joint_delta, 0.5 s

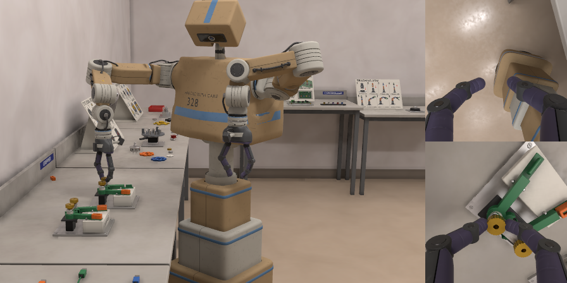R joints 97 22 -111 89 -72 6 74, 419 -207 89, -1 0 -100, 12 99 0, 18, tips 0 -18 145, 0 17 146. L joints 123 49 -121 116 -76 16 -101, 350 341 189, -1 0 -100, 27 -96 0, 27, tips 0 22 146, 0 -22 146. Torso joints 522. Base. Camera 1618 1303 602, -75 -63 -20, -64 77 1

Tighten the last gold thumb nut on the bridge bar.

R501500499500500501495510t500494500i500505501 L500500500499500500500501t500501500i500500500 B500500500
